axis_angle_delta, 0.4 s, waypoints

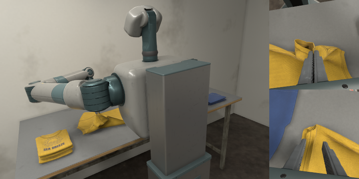R 466 -140 66, -27 0 -96, 1 100 -1, 43. L 510 129 134, -38 0 -93, 1 100 0, 2. Base. Camera -577 422 665, 83 -44 -34, -49 -87 -8

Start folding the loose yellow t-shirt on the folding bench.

right position: -4.4 -1.1 -2.9; rotation: 0.01 -1.00 0.00 15.4; gripper: 5.0
left position: 0.1 0.0 0.0; rotation: 0.90 -0.43 0.08 0.2; gripper: 0.0
base: 0.0 0.0 0.0
